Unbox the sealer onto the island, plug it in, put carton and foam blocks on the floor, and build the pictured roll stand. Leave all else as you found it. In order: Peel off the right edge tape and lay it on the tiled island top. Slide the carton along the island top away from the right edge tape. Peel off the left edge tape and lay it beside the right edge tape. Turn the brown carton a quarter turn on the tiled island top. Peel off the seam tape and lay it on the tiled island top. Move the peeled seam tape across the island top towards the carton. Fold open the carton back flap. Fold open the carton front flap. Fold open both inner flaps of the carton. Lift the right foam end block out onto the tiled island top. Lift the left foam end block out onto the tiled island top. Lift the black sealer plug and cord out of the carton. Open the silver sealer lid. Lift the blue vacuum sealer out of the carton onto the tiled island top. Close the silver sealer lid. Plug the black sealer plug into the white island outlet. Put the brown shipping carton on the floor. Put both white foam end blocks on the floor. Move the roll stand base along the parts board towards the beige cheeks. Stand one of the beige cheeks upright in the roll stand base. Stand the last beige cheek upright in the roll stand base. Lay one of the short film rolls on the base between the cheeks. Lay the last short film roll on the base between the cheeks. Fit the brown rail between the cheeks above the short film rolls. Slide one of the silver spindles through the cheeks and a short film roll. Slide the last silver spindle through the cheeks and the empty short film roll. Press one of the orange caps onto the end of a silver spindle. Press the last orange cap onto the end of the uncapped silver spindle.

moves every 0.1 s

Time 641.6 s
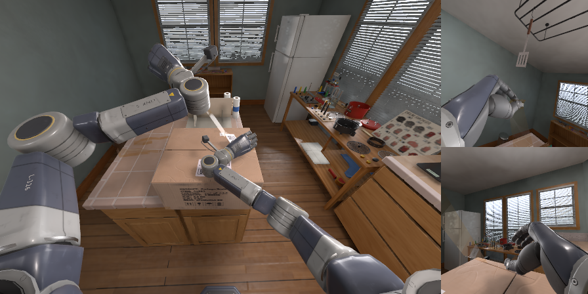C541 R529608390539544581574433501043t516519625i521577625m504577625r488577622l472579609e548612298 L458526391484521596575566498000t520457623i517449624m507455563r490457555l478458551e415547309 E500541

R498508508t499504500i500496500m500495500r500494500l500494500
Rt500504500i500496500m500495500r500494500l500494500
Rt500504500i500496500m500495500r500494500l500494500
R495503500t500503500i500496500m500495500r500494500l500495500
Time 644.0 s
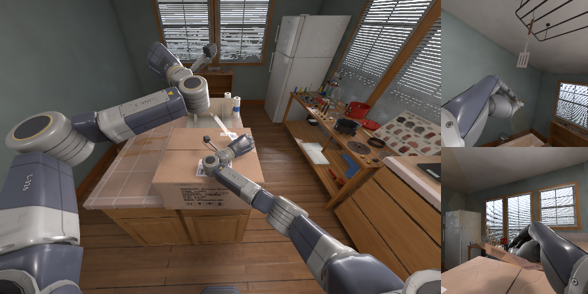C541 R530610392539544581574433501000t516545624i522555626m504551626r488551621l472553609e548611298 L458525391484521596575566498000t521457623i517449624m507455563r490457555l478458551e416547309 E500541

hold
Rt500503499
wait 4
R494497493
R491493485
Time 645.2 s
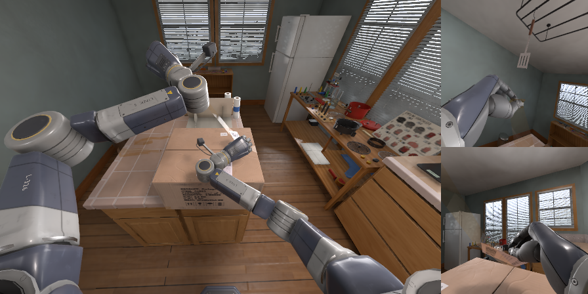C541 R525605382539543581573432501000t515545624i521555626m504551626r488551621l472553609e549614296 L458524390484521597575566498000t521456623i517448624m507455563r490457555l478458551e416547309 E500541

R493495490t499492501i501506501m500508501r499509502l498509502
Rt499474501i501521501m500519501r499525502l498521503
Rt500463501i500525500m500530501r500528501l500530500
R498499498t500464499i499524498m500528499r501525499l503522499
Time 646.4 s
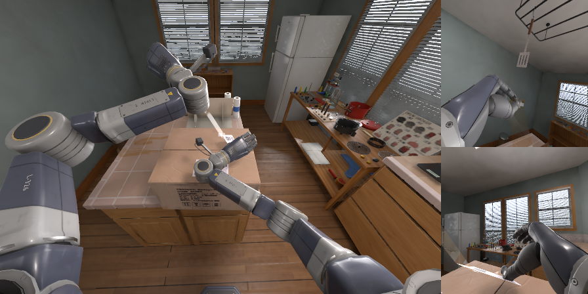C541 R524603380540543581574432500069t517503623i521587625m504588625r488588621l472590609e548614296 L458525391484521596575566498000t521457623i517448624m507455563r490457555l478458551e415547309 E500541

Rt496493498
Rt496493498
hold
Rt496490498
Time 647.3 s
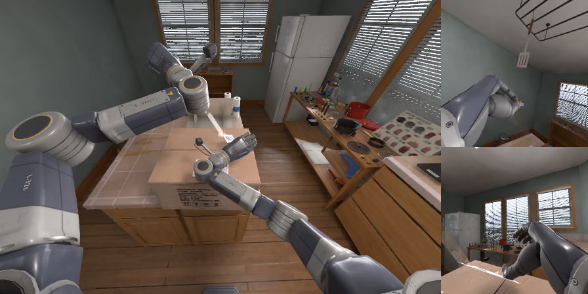C541 R524603380539543581574433500066t516507623i521587625m504588625r488588621l472590609e548614296 L458525391484521596575566498000t521457623i517448624m507455563r490457555l478458551e415547309 E500541

hold
hold
R501499498
R505494497
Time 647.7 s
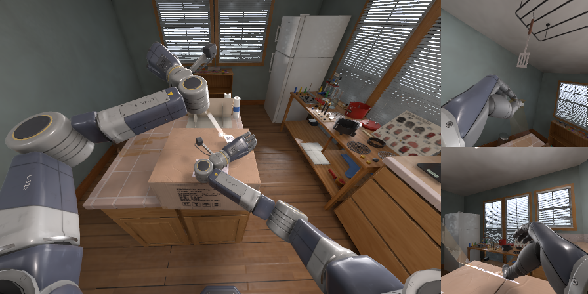C541 R524603380539543581574433500066t516506623i521587625m504588625r488588621l472590609e549614296 L458525391484521596575566498000t521457623i517448624m507455563r490457555l478458551e415547309 E500541

R506489493
R504486488t495492498
R499484483t497494498e501506494 L494495497
R494484479t499496499e494509491 Lt503457468i512546462
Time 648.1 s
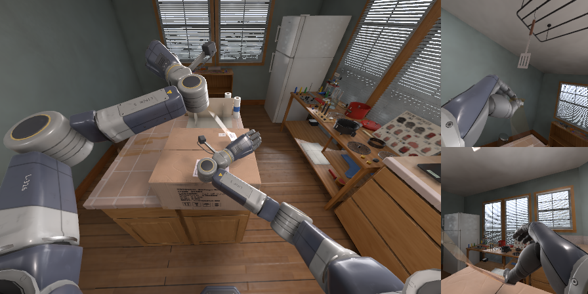C541 R527598376540543581573432500073t510499621i521587625m504588625r488588621l472590609e551615295 L457524390484520597575566499000t521455622i517447624m507455563r490457555l478458551e416547309 E500541

R493484478t501497499e493509490
R493485479t501490499i500507500m500506500r500506500l500505498e492507491
R490490482t503492502i500512500m500512500r500512500l500509496e488506492 L496497498
R487497486501500501500t504499504r500510500l500508497e485505493 L496496498
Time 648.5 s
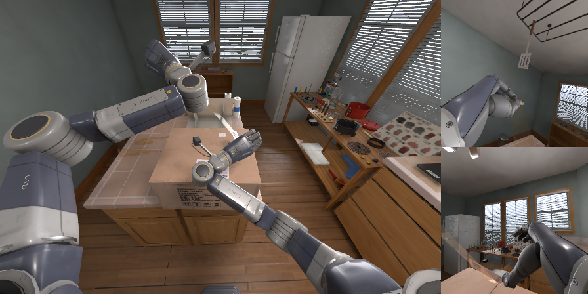C541 R524592368539542582573432500088t512491621i521594625m504594626r487595622l472595607e547619291 L457524390484520597575566499000t522454622i517447624m507455563r490457555l478458551e416547309 E500541

R484504492501501502500l500505498e483503494 L495495498
R483509497501501502500e481502494 L494494497
R484509499e483502494 L493494497
R487507499500500501500e486501495
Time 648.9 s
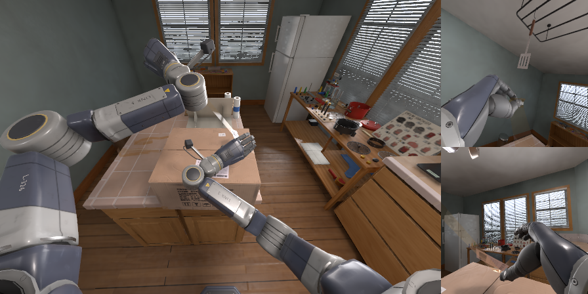C541 R517595366539543582575434499090t515494624i521599625m504599625r487600622l472600605e539620287 L456523390484521597575566499000t522455622i517447624m507455563r490457555l478458551e415546308 E500541

R493504499e491500497
L495495497
hold
Lt502458469i512547461
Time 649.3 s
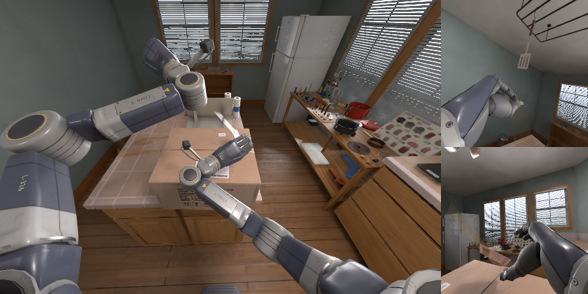C541 R516597366539543581575434499090t515494624i521599625m504599625r487600622l472600605e537621286 L456523391484520597575566499000t522455622i517447624m507455563r490457555l478458551e415546308 E500541

R499499498
hold
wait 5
R501501502t500506500i500494500m500495500r500495500l500496502
R503504508
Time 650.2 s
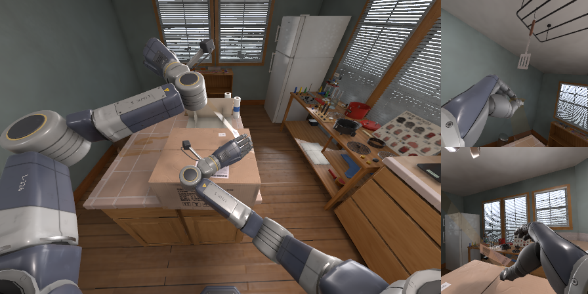C541 R516597367538543581575434499087t515496624i521597625m504598625r488598621l472599605e538621286 L456523391484520597575566499000t522455622i517447624m507455563r490457555l478458551e415546308 E500541

R504506512500500501500t500505500i500494500m500495500r500495500l500496502
R505507514t500505500i500494500m500495500r500495500l500496502
R506507514t500505500i500494500m500495500r500495500l500496502 Lt501459469i512547460
R506507514t500505500i500494500m500495500r500495500l500496502
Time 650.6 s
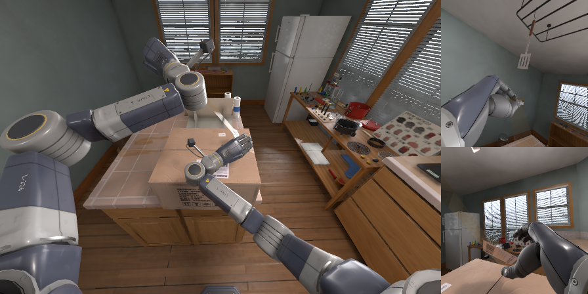C541 R518600373538544581576435499073t515502624i521589625m504592625r488592621l472593608e538620288 L456523391484520597575566499000t522455622i517447624m507455563r490457555l478458551e415546308 E500541

R506507514500500501500t500505500i500494500m500495500r500495500l501495501
R506507514t500505500i500494500m500495500r500495500l500495501
R505507514t500504500i500495500m500495500r500495500l500495500
R505507514t500504500i500495500m500495500r500495500l500495500
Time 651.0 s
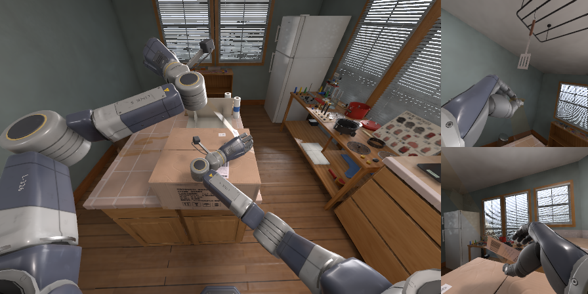C541 R521604381538544581577436499059t515509624i521581625m504585625r488585621l472586609e538619289 L456523391484520597575566499000t521455622i517447624m507455563r490457555l478458551e415546308 E500541

R505506512501500501500t500504500i500495500m500495500r500495500l500496500
R504505509t500504500i500495500m500495500r500495500l500495500
R502502504t500504500i500495500m500495500r500495500l500496500
Rt500504500i500495500m500495500r500495500l500496500
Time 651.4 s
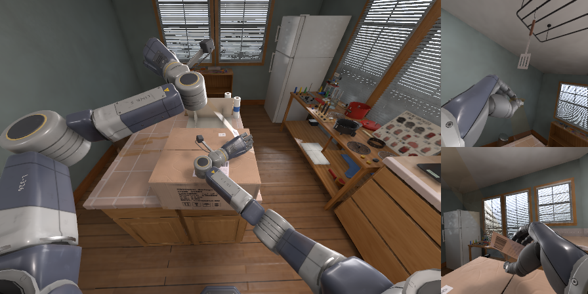C541 R523607386538544581577436499049t515513624i521575625m504579625r488579621l472580609e538617291 L456523390484520597575566499000t521455622i517447624m507455563r490457555l478458551e415546308 E500541

Rt500504500i500496500m500495500r500495500l500496500
Rt500504500i500496500m500495500r500495500l500496500
Rt500505500i500496500m500495500r500495500l500496500
Rt500505500i500496500m500495500r500495500l500495500
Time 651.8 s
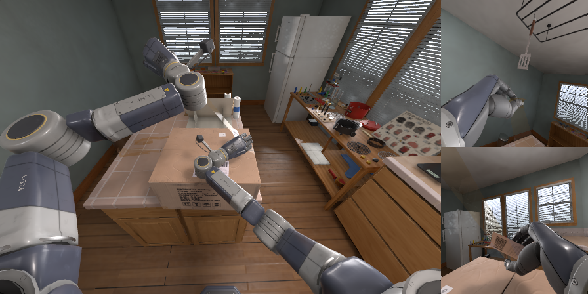C541 R523607386538544582577436499037t515519624i521569625m504572625r488572621l472574609e538617291 L456522390484520597575566499000t521455622i517447624m507455563r490457555l478458551e415546308 E500541

Rt500505500i500496500m500495500r500495500l500495500
Rt500505500i500496500m500495500r500495500l500495500
Rt500505500i500496500m500495500r500495500l500495500
Rt500505500i500496500m500495500r500495500l500495500
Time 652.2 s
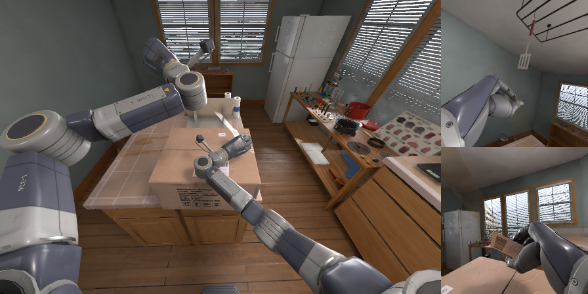C541 R523607386538544582577436499025t515525624i521564625m504565625r488565622l472568609e538617291 L456523390484520597575566499000t521455622i517447624m507455563r490457555l478458551e415546308 E500541

Rt500505500i500496500m500495500r500495500l500495500
Rt500505500i500495500m500495500r500495500l500494500 Lt500459470i512547459
Rt500505500i500495500m500495500r500495500l500494500
Rt500505500i500495500m500494500r500495500l500494500
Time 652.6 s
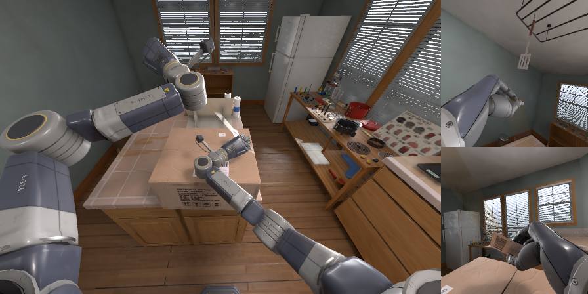C541 R523607386538544582577436499013t515531625i521558625m504559626r488559622l472560609e538617291 L456522390484520597575566499000t521455622i517447624m507455563r490457555l478458551e415546308 E500541

Rt500505500i500495500m500494500r500495500l501494500
Rt499505500i500495500m500494500r500495500l501494500
Rt499505500i500495500m500495500r500495500
hold
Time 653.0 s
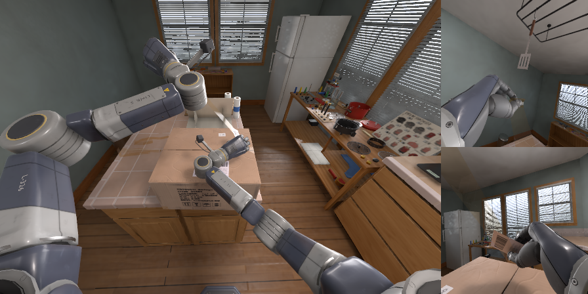C541 R523607386538544582577436499001t515536625i521552626m504551626r488553622l473553610e538617291 L456523390484520597575566499000t521455622i517447624m507455563r490457555l478458551e415546308 E500541

Rt501513495i499494497m500497498r500494500l500496500
Rt504531484i498485492m501493495
Rt508545469i498476485m501488492
R499498497500500500500t508546466i497473483m501486491r502491495
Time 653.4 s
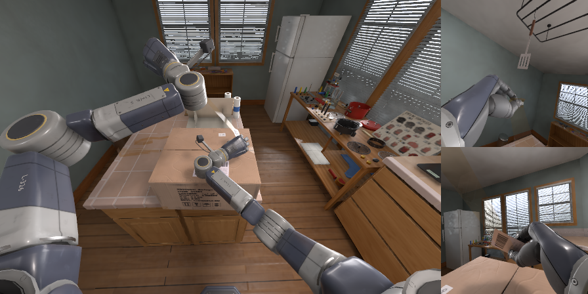C541 R523607386538544581577436499000t516541623i523550625m505550625r487549623l472550610e538617291 L456522390484520597575566499000t521455622i517447624m507455563r490457555l478458551e415546308 E500541

Rt507546467i495472483m500485491r502489494
R499498497r502490495
R499498497i497471482
R501498497500500501500 L497497496
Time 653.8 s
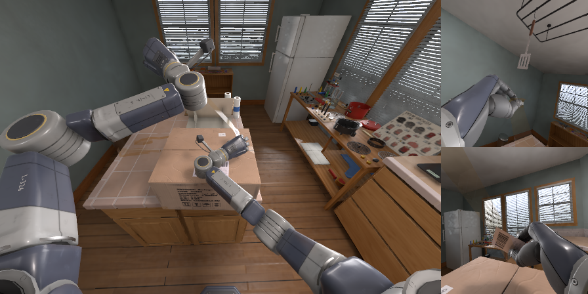C541 R523607386538544581577436499000t516541623i521551625m505550624r487548622l473549610e538617291 L456522390484520597575566499000t521455622i517447624m507455563r490457555l478458551e415546308 E500541

R507497497500500506500 L503497497501499499500
R515496497500500511500 L512498497
R524495497500500516500 L522499498501500498500t499460471i512548458e522499509
R532496498500501520500 L530501499501500498500e527499510
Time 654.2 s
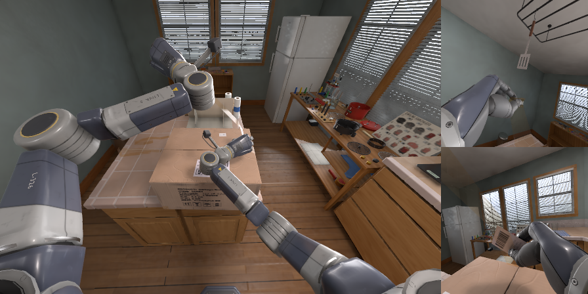C541 R530605386530549582586449499000t516541623i521551625m505549624r487547622l473549610e543619290 L462522390484520597577564499000t521454622i516446624m507455563r490457555l478458551e422546311 E500541

R536497498500501521500 L534501499500500498500t498464475i512547461e530501510
R537498498500500521500 L536502499500500498500t496470481i510543468m500500498r500499499l500499499e532502509
R537500498500501520500m500488493 L536503499501500497500t494475487i508538476e534503508
R538503497500502519500 L537504497501500497500t495470482i509541471m500500499e536503507
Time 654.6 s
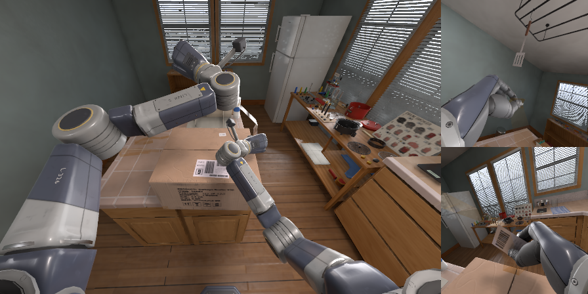C541 R542605386512556582597478500000t517541623i521551625m505548624r488544621l473549610e547622287 L478524391486521597579561499000t521456623i517448624m507455561r490456555l478457550e435546314 E500541

R539507497500502519500 L539506497500499498500t497463476i510543467m500500501r500500501l500501501e538504505
R541510497500502518500 L541507498500499498500t499457470i511544462e541505503
R543513498499502518500 L542508498501500498500t500456468i512546459e540506501
R543515498499502518500 L542509499501500498500i512546458l501500500
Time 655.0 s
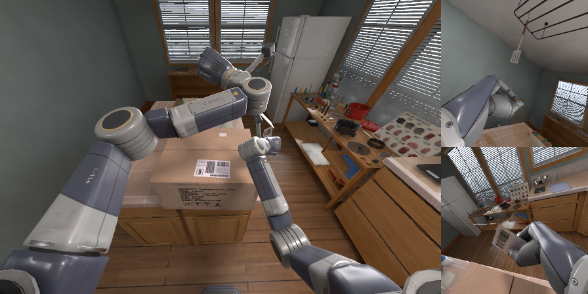C541 R553608386499556583600502500000t517541623i521550625m505547624r488543620l473549610e552625284 L493528390486521597581558498000t521456623i517448624m507455562r490456556l477458551e453548316 E500541

R541519497499501518500 L539512499500499498500t499458469
R538523498498501519500 L537515499500499498500
R537523498498502519500 L535514500501499498500
R535519497498502517500 L531511500
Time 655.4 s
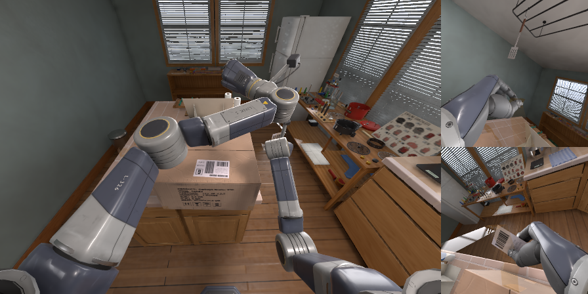C541 R568615386481553582594533500000t517540623i521550625m505548624r487546621l473549610e555627281 L512535390487522597583555499000t521455622i517447624m507455562r490456556l478458551e471553314 E500541

R526510497499501512500 L523506499500500499500t499460471i512548458
R514501498500501507500t506546467i497473483r503489494 L514499498
R509496498500501504500 L506495498
R506494498 L503494498
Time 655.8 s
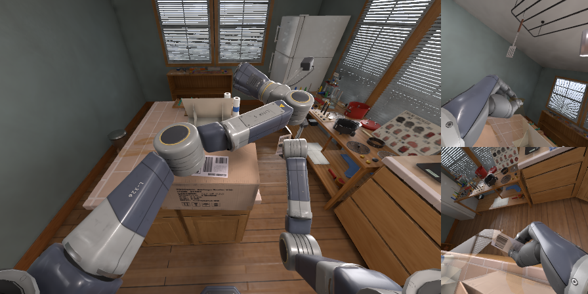C541 R574617386475551582590544500000t516540623i521549624m505549625r486548622l473549610e555626281 L519537390487522597584555499000t521454622i516446624m507455562r490456556l478458551e478554310 E500541

R507494499499501502500 L505493498
R509495499499501503500 L507494499
R511496499500501503500 L509494499
R511495499500501503500 L508494499
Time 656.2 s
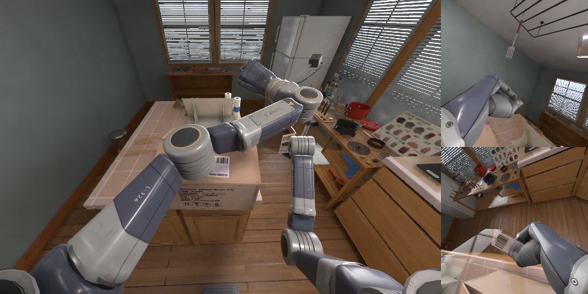C541 R578615386473551582588547500000t515540623i521549624m505549625r486547622l473549610e558625282 L525535390487522597584554499000t521454622i516446624m507455562r490456556l478458551e486553306 E500541

R513492498500501503500 L507494498
R508494497i497474484r504488493 L507494497
R504497498
R500498499500501501500 Lt498461472i512549457
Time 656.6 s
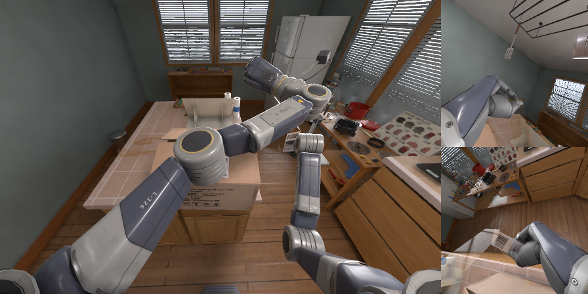C541 R582613386472550582587549499000t516540623i521549624m505549625r489548622l473549610e558624284 L528533390487522597584555499000t521454622i516446624m507455562r490456556l478458551e490552303 E500541

Rt506546467r501490494
L496499499
hold
hold
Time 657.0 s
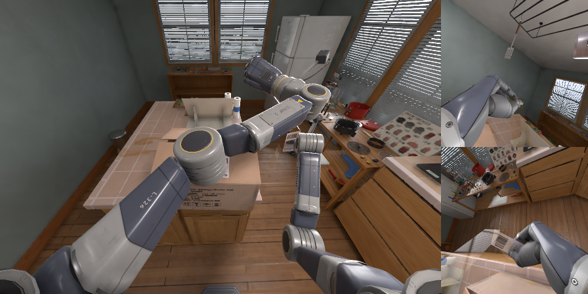C541 R582613386473550582587549499000t515540623i521549624m505549625r488548622l473549610e559624284 L528533390487522597584554499000t521454622i516446624m507455562r490456556l478458551e491552303 E500541

hold
hold
hold
R493496502 L488497501
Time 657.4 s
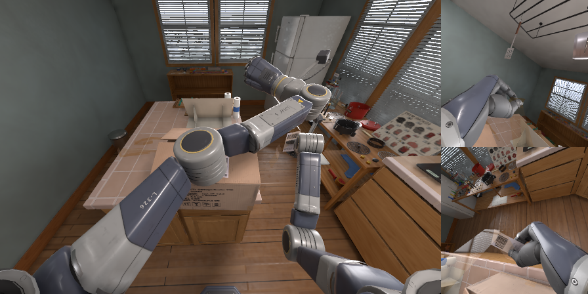C541 R582613386473550582587549499000t515540623i521549624m505549625r488548622l473549610e558624284 L528533390487522597584555499000t521454622i516446624m507455562r490456556l478458551e490552303 E500541

R488491505 L478496504
R484485507r502489493 L468495507e468496518
R480483509 L462494508e463494518
R478481510l501497499 L460493509
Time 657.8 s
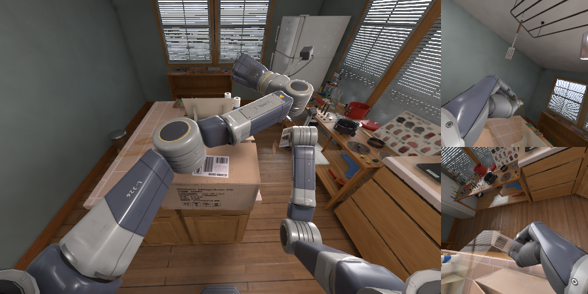C541 R576607389473550582587549499000t515540623i521549624m505549625r488549621l472550610e557621289 L516531394487522597584554499000t521454622i516446624m507455562r490456556l478458551e477550310 E500541

R479480510e498486517 L460493509
R480480510i497475485r501490494 L460493509
R481480509 L460493509
R480481509i497477486m500488493l503497498 L460493509
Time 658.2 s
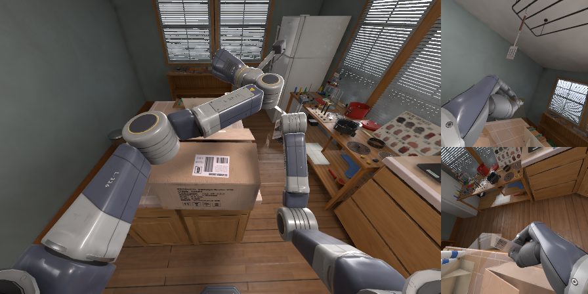C541 R567598394472550582587549500000t515539623i521547624m505549625r488550621l472549610e555614296 L500529399487522597584554499000t521454622i516446624m507455562r490456556l478458551e461550315 E500541

R481482509r502488493 L461493509e469497504
R485485508 L466494507e475496502
R490489505i498479487m501489494r503487493 L474495504
R496495501i498480488m501490494r505486492 L485496501
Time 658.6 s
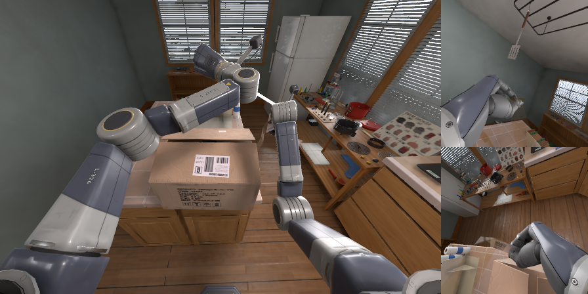C541 R560591398472550582587549500000t513537624i521545623m504548624r484549621l472550609e553609301 L488527402488522597584554498000t521454622i517446624m507455562r490456556l478458551e450548316 E500541

R501499499i498481489m501491495r506485492
Rm502492496r506484492l503497499 Lt496461473i512549456
Ri498482489r505486492l502497499
Rr502488493
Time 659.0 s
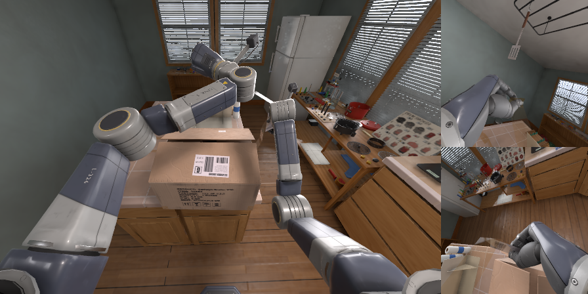C541 R559591398472550582587549500000t513537624i521545623m502549625r488549622l473550610e552608301 L487526403488522597584554498000t522454622i517446624m507455562r490456556l478458551e449548316 E500541

R502500499t509550466m502491495e509497502
Rr505485492e521496502
Rt510550466m503492495r507484491e527494502
Re529492502
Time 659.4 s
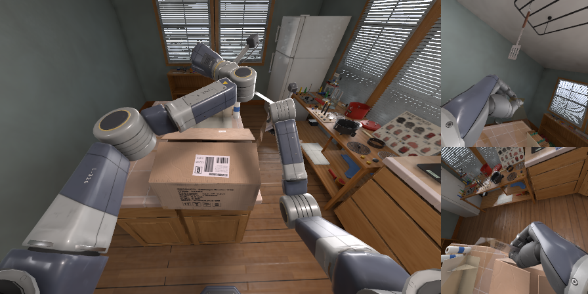C541 R559591399472550582587548500000t513537624i521545623m503548624r486549622l472550609e560607301 L487526403488522597584554498000t522454622i517446624m507455562r490456556l478458551e449548316 E500541

Ri498483490r504486492l501497499e529491502
Rm500491495e529489501
Rm500490494l501496498e529487501
Rm501491495r504485491e528485501
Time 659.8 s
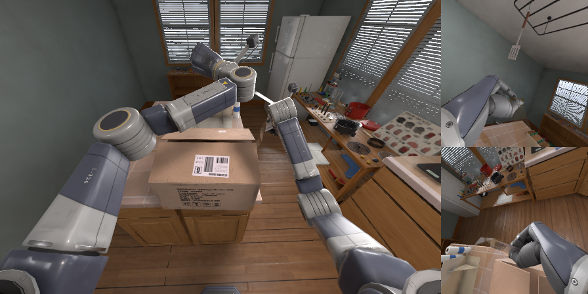C541 R559591399472549582587549500000t513537624i520545623m502548624r486549621l472549609e572603302 L487526403488522597584554498000t522454622i517446624m507455562r490456556l478458551e449548316 E500541

Rm503493496e527482501
Rt510550466m502492496r503486492e526480500
Rt510550465m500490494r501488493e525479500
Rr501489493e524477500
